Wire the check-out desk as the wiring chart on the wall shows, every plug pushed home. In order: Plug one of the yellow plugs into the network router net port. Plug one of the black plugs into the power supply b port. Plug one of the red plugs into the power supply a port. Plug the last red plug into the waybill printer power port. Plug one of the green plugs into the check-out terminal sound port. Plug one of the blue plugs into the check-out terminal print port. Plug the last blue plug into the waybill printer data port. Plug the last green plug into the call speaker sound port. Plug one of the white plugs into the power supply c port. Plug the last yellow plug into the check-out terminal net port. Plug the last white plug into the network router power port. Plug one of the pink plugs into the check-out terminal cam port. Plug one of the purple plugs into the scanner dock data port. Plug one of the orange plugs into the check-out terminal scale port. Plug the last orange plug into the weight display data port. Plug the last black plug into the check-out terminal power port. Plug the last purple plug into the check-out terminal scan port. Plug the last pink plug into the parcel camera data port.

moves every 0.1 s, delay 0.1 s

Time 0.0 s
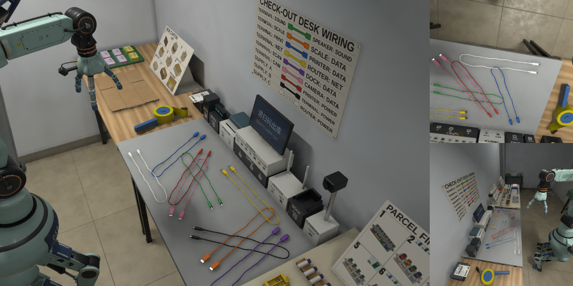C539 R399661520500600500487500599142t500418647i571541647m429541647e337609459

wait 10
R500497500
R500489500e500490500
R500481500e499480500
R502475500500500499500e499475500
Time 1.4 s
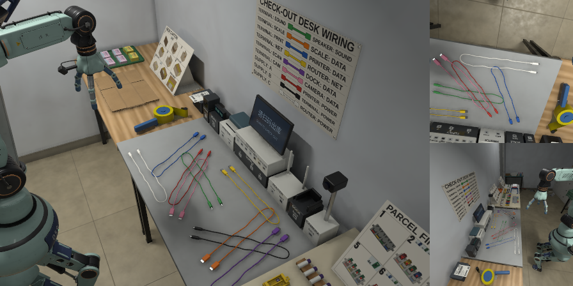C539 R399659520500600500487500599142t500418647i571541647m429541647e337608459

R503476500e499477501
R500478500e499477501
R499481500e499477501
R500486500e498478501
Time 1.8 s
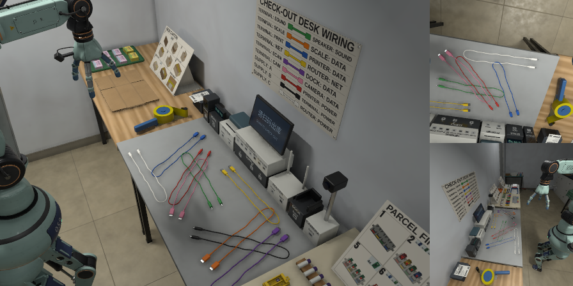C539 R400648520501600500487500599142t500418647i571541647m429541647e336597460

R500495500500500501500e499484501
hold
R499502500500500501500
hold
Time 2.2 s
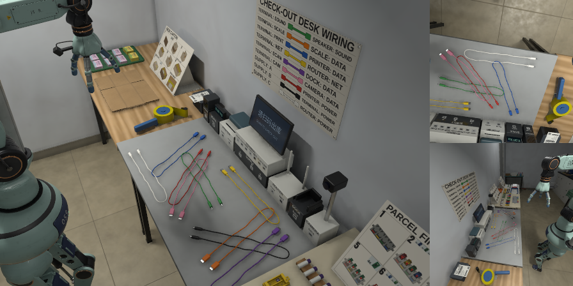C539 R400645520500600500487500599142t500418647i571541647m429541647e336590460

hold
R501499500
B504499503
B513497508
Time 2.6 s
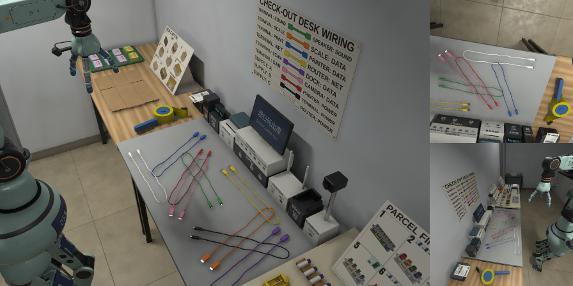C539 R399644520500600501487499599142t500418647i571541647m429541647e336591460

B524494516
B535492524
B544490530
B552488535
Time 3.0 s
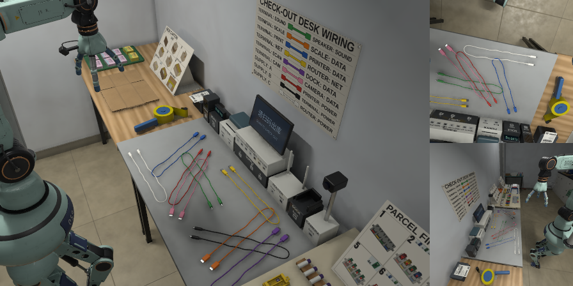C539 R406644522501600501482500598142t500418647i571541647m429541647e346591459

B557487538
B562486541
B563486542
B562486542
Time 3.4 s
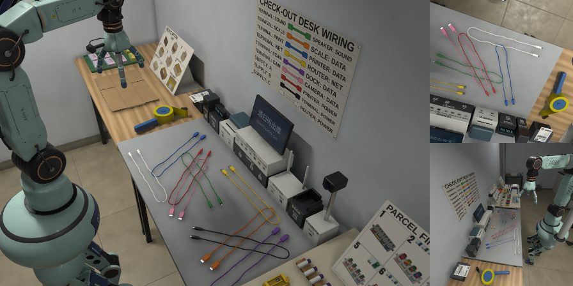C539 R424644528500600501471500596142t500418647i571541647m429541647e371591459

B560487541
B556488538
B547490532
B539491527
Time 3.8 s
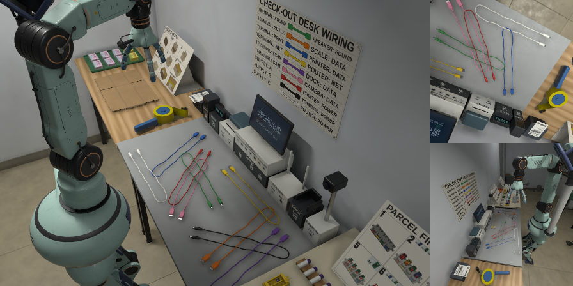C539 R443645537500600500459500591142t500418647i571541647m429541647e398591462

B529493521
B519495513
hold
hold
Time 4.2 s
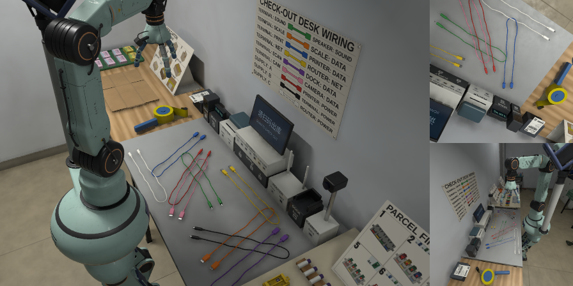C539 R452645543500600500453500588142t500418647i571541647m429541647e413591465

hold
hold
hold
hold
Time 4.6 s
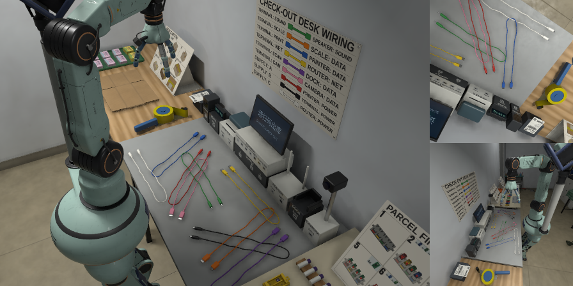C539 R451644543500600501453500588142t500418647i571541647m429541647e412591465

hold
hold
hold
hold
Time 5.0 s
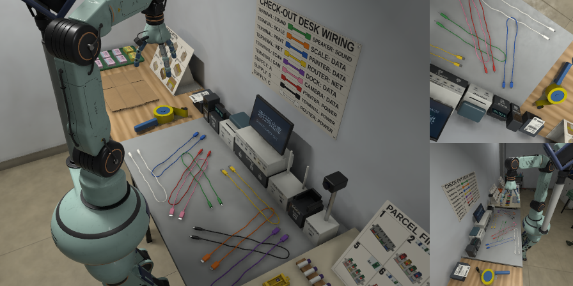C539 R451644543500600501453500588142t500418647i571541647m429541647e413591465

R508511499500502501500t500504500i496498500m504498500
R516524498500504502500t500512500i490494500m510494500
R522533497500507503500i490494500m510494500
R526538496501509503500t500510499i491495499m509495499
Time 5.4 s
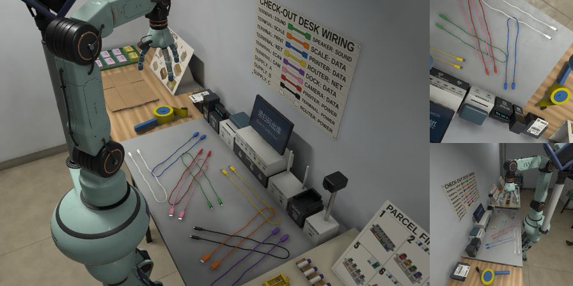C539 R455650543498600500456499590136t500423647i566538647m434538647e413591467

R529542495501510504500t500506500i491495500m509495500
R529544495501511504500t500505500i490495500m510495500
R529544496501513505500t500505500i490494500m510494500
R529543495501514505500t500507500i490494500m510494500
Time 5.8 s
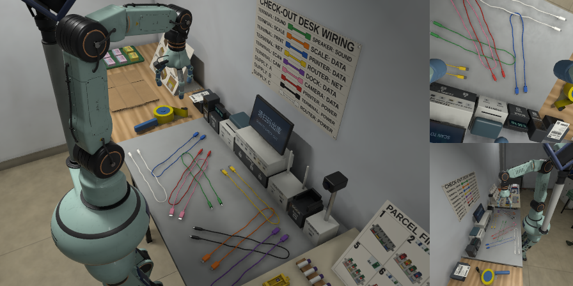C539 R467668541492600502470495595110t500434647i554531647m446531647e417591473

R530543495502514505500t500508500i490494500m510494500
R529544495503515505500t500508500i490494499m510494499
R529544495503516505500t500508500i490494495m510494495
R529543495503516505500t500509500i490494491m510494491
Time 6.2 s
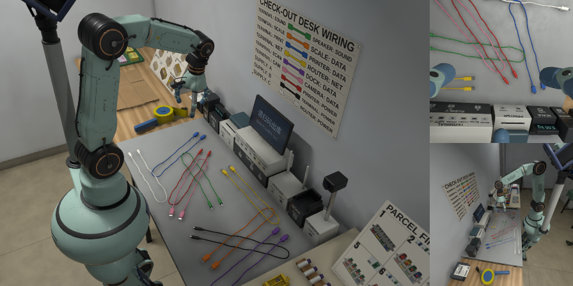C539 R480688539484598508493491599086t500444647i542524647m458524647e428594481

R529543495504516505500t500509500i489494487m511493487
R529543495504516505500t500511495i490494491m510494491
R530545495505517505500t500512491i490495495m510495495
R529543495505516504500t500512488i491495498m509495498
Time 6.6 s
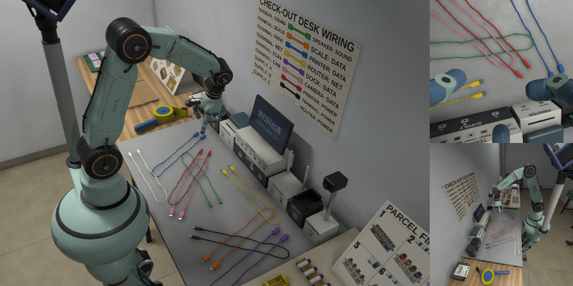C539 R493707537478596518518486597056t500455646i528516634m472516634e444600487

R529544495505516504500t500512490i495497499m505497499
R528543495505515503500t500509495i495497500m505497500
R529544495505515502500t500507498i497498500
R529543496505514502500t500505500
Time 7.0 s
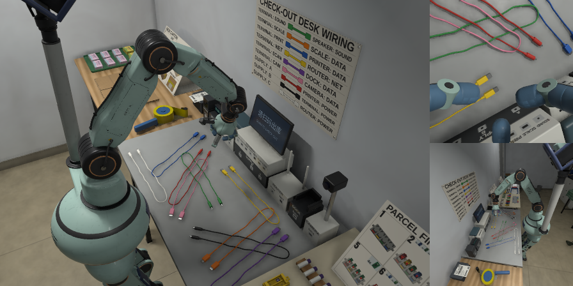C539 R506727534477592530542482589033t500471633i520511633m480511633e461610489

R529545496505513502500t500505500
R528544496505512502500t500506500
R525541497505511501500t500504499i498499499m503499499
R521538499504509500500t500502500i499500500m500500499
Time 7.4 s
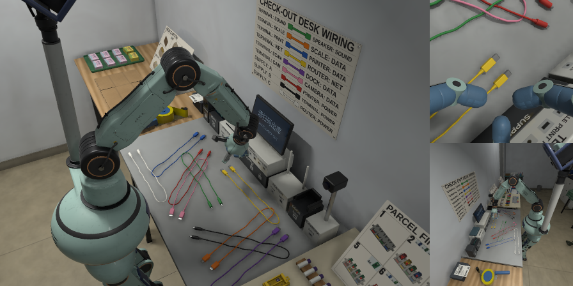C539 R518746533480589541560478577026t500478633i518510633m483510633e477624489

R513534502503506500500i500500501
R506528506502505500500i501500500m499501500
R502521507
R499515506
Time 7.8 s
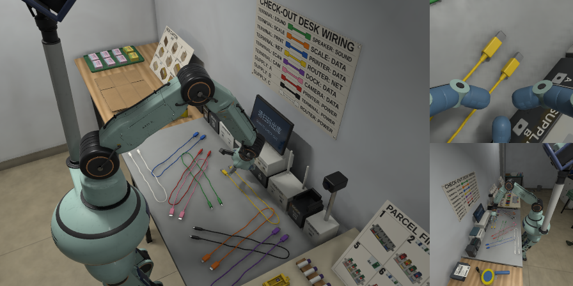C539 R525761533483587547568476569024t500480633i517510633m483510632e486636490

R499509504
hold
hold
hold
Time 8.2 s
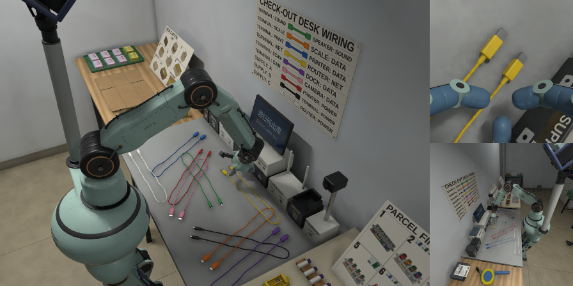C539 R525766535484587547568475569024t500480633i517510632m483510632e487639491

R498507510500496500500
R497514519501493500500
R497517520501494500500
R498517515500496500500
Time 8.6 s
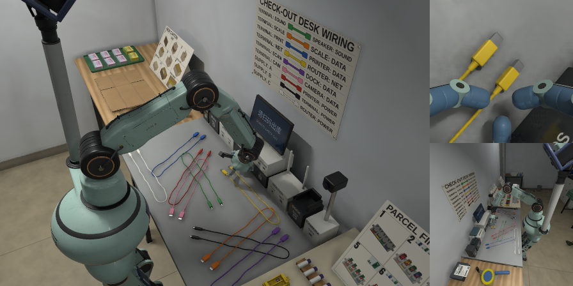C539 R524770540481586547564475573024t500480633i517510632m483510632e488643494

R498515508
R499512503
hold
R500502500
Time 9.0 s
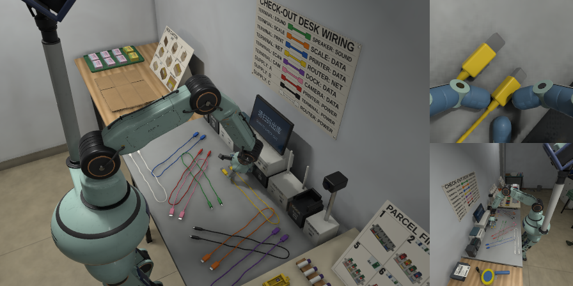C539 R523776543480586546562475575024t500480633i517510632m483510632e490649497

hold
hold
R500502500t500505500i496498500m504497500
R499503500
